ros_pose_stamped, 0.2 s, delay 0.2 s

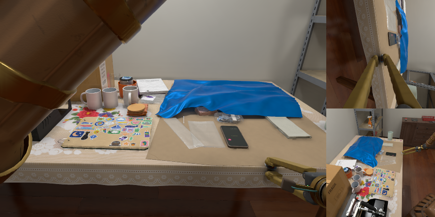R 887 -149 3, 62 63 -47, 33 33 88, 20. Camera 244 -287 462, 64 65 -41, 72 -70 1
pose: {position: {x: 0.8869, y: -0.1485, z: 0.0028}, orientation: {x: 0.325, y: 0.793, z: 0.477, w: 0.194}}
gripper: {position: 0.0200}

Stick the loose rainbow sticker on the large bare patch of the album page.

pose: {position: {x: 0.8860, y: -0.1487, z: 0.0105}, orientation: {x: 0.323, y: 0.794, z: 0.478, w: 0.193}}
gripper: {position: 0.0131}
